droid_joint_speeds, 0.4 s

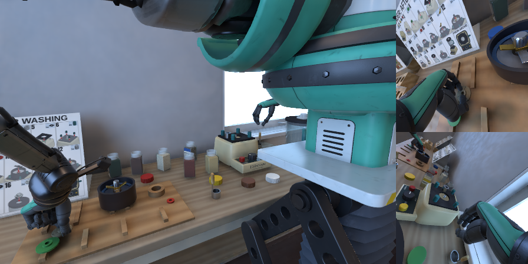R joints -62 140 14 77 -148 -45 -120, 539 -271 150, 12 24 -96, 42 87 26, 10, tips 15 35 124, 21 59 125, 4 60 125, -12 60 122, -27 62 109. L joints 98 108 -141 109 16 -30 84, 288 537 5, 0 1 -100, -85 -53 0, 4, tips 18 -34 106, 18 -61 108, 6 -44 64, -10 -42 57, -21 -42 52. Torso joints 340. Base. Camera -214 372 343, 90 -36 -24, -38 -92 -3

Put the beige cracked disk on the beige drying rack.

[0.03, 0.00, -0.01, 0.02, -0.01, 0.00, 0.01, 0.90, 0.000, 0.000, 0.000, 0.000, 0.000, 0.000, 0.000, 0.000, 0.000, 0.000, 0.000, 0.000, 0.000, 0.000, 0.000, -0.13, -0.03, 0.11, 0.01, -0.02, 0.01, 0.07, 1.00, 0.000, 0.000, 0.000, 0.000, 0.003, -0.001, 0.000, 0.000, 0.000, 0.000, 0.000, 0.000, 0.000, 0.000, 0.000, -0.007, 0.000, 0.000, 0.000]
